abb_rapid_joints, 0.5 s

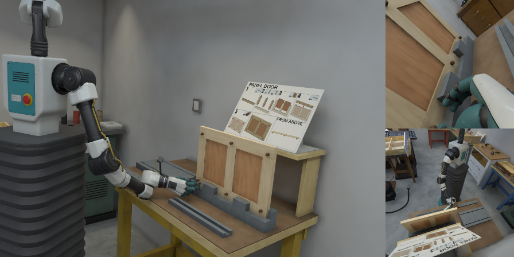R joints -7 23 61 -73 -59 -147, 370 -574 63, 82 -55 -13, -56 -83 -7, 26, tips 16 26 124, 24 68 126, 6 67 125, -10 40 66, -21 39 59. Torso joints 460. Base. Camera -1019 -1048 607, 92 34 -19, 36 -93 8
MoveAbsJ [-7.1,23.3,61.3,-73.5,-58.9,-147.5], vmax, fine, tool0;
g_MoveTo 26.1;
Set_thumb [15.6,26.4,123.9];
Set_index [23.6,67.5,125.5];
Set_middle [6.3,67.5,125.4];
Set_ring [-9.8,40.4,66.2];
Set_little [-21.1,39.3,59.4];
Set_torso [460.2];
Set_base [0.0,0.0,0.0];

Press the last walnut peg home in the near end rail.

MoveAbsJ [-5.7,23.5,59.9,-73.5,-58.3,-147.5], vmax, fine, tool0;
g_MoveTo 26.5;
Set_thumb [15.5,26.3,123.9];
Set_index [23.6,67.5,125.6];
Set_middle [6.2,68.0,124.9];
Set_ring [-9.8,40.4,66.0];
Set_little [-20.7,39.3,59.5];
